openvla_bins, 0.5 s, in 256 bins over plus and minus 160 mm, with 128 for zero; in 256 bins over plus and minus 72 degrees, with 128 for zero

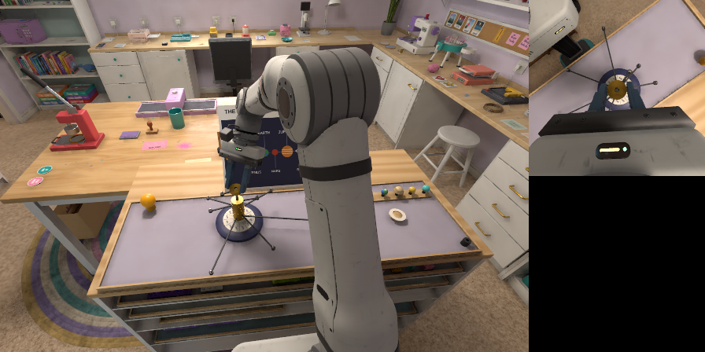R -79 28 692, -21 94 25, -90 -29 32, 35. Base. Camera 658, 0 -74 -67

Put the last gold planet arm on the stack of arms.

128 133 132 128 128 128 0 128 128 128
